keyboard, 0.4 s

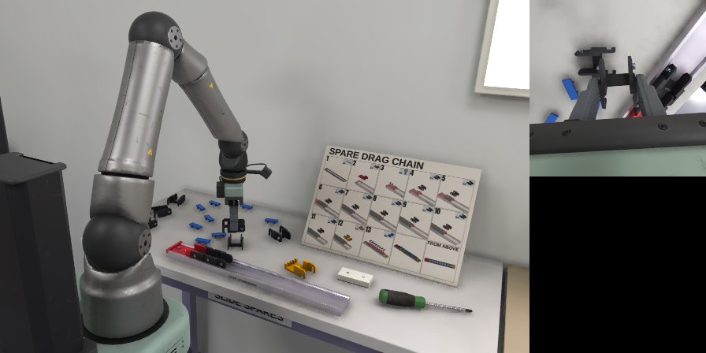R -73 513 1108, 1 100 0, 9 0 -100, 42. Base. Camera 603, 1 32 95, 100 -2 0

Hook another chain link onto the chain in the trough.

> d2 f2 s31 e16 x10
